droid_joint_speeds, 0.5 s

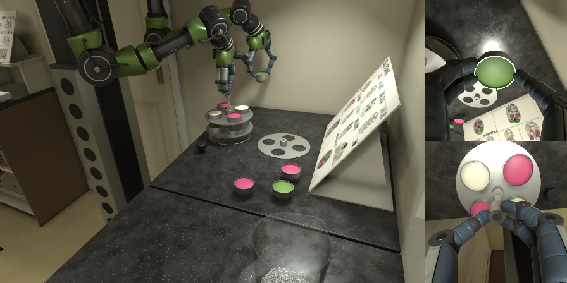R joints -39 4 106 31 -81 135, 389 106 1042, -2 3 -100, -4 -100 -3, 10, tips 0 -15 145, 12 14 146, -12 11 147. L joints 9 -10 121 -21 -76 -142, 449 307 1049, 7 -6 -100, 69 73 1, 45, tips 0 31 145, 12 -31 146, -12 -31 146. Torso joints 816. Base. Camera 771 -762 1353, -41 78 -48, 90 43 -7

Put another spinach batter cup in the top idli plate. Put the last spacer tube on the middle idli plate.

[0.00, -0.01, -0.04, 0.01, 0.04, -0.03, 1.00, 0.000, 0.000, 0.000, 0.000, 0.000, 0.000, 0.000, 0.000, 0.000, 0.00, 0.00, 0.00, 0.00, 0.00, 0.00, 0.76, 0.000, 0.000, 0.000, 0.000, 0.000, 0.000, 0.000, 0.000, 0.000, 0.000, 0.000, 0.000, 0.000]
